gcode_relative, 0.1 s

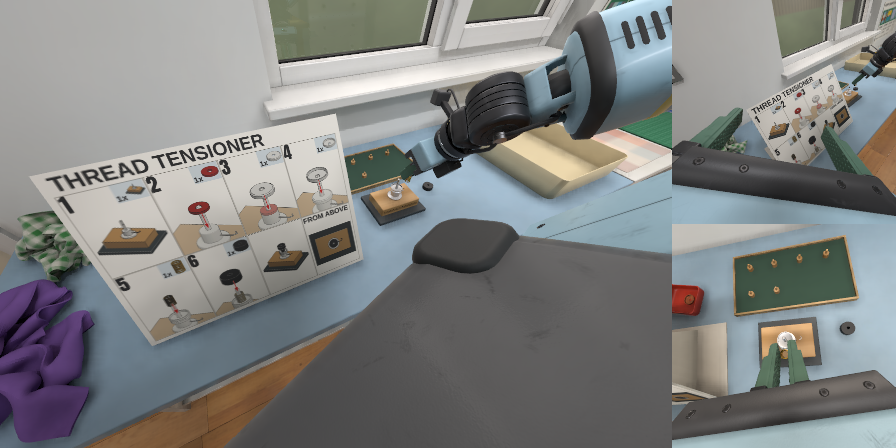R 401 -455 887, 52 -11 -84, -21 -98 0, 12. L 422 147 1109, 59 -76 -28, -79 -47 -38, 110. Base. Head -42 50. Camera 203 -52 1200, 48 -43 -76, -67 -74 0

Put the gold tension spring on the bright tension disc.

T1 G91 G1 X5.8 Y-1.1 Z-1.0 A0.0 B0.0 C0.0 S8.7
